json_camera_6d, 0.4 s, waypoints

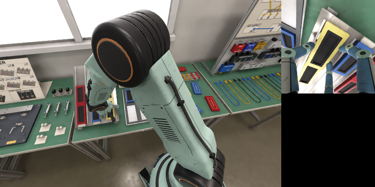R -207 100 717, -8 27 96, -98 14 -12, 62, tips 0 -45 147, 29 20 146, -30 22 146. Base. Head -34 51. Camera 1525, 0 -63 -77
{"arm": {"position": [-0.207, 0.100, 0.717], "rotation": [0.168, 0.952, -0.257, -0.983, 0.142, -0.118], "gripper": 0.062, "thumb": [0.000, -0.045, 0.147], "index": [0.029, 0.020, 0.146], "middle": [-0.030, 0.022, 0.146]}, "base": [0.000, 0.000, 0.000], "head": [-0.588, 0.886]}

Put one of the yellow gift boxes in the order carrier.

{"arm": {"position": [-0.206, 0.097, 0.707], "rotation": [0.168, 0.952, -0.257, -0.983, 0.141, -0.118], "gripper": 0.064, "thumb": [0.000, -0.039, 0.146], "index": [0.033, 0.019, 0.146], "middle": [-0.035, 0.019, 0.145]}, "base": [0.000, 0.000, 0.000], "head": [-0.588, 0.886]}
